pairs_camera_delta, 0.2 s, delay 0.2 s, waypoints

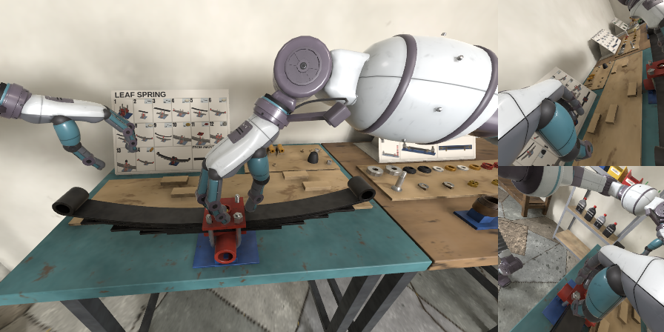R -22 77 364, 1 86 51, -94 18 -29, 33, tips 21 32 153, 33 85 155, 9 86 155. L -335 -31 477, 19 73 66, -69 57 -45, 57, tips 21 -19 153, 30 -97 155, 6 -96 155. Base. Head -4 31. Camera 389, 0 -86 -52

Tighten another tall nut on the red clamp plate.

R: position x=-1 y=-6 z=-3 rotation rx=+0.0 ry=+4.4 rz=+3.0 grip=-2 thumb thumb_x=+0 thumb_y=+0 thumb_z=+0 index index_x=+0 index_y=-2 index_z=+0 middle middle_x=+0 middle_y=-2 middle_z=+0 | L: position x=+0 y=+0 z=-1 grip=-1 thumb thumb_x=+0 thumb_y=+0 thumb_z=+0 index index_x=+0 index_y=-1 index_z=+0 middle middle_x=+0 middle_y=+0 middle_z=+0 | base forward=+0 left=+0 turn_left=+0.1
